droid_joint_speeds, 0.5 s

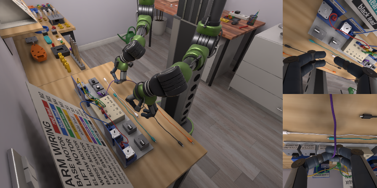R joints -44 -12 95 -45 -91 -44, 399 -64 884, 41 8 -91, -17 99 1, 0, tips 0 -3 127, 12 -1 129, -12 3 129. L joints 22 -4 104 50 -92 103, 463 258 979, 7 -16 -98, 48 -86 18, 17, tips 0 18 130, 12 -17 130, -12 -16 130. Torso joints 795. Base. Camera 722 606 1502, -43 -57 -70, -81 59 2

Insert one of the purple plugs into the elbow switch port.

[0.05, -0.03, 0.49, -0.04, -0.28, -0.37, 1.00, 0.000, 0.000, 0.000, 0.000, 0.000, 0.000, 0.000, 0.000, 0.000, 0.00, 0.00, 0.00, 0.00, 0.00, 0.00, 0.86, 0.000, 0.000, 0.000, 0.000, 0.000, 0.000, 0.000, 0.000, 0.000, 0.000, 0.000, 0.000, 0.000]
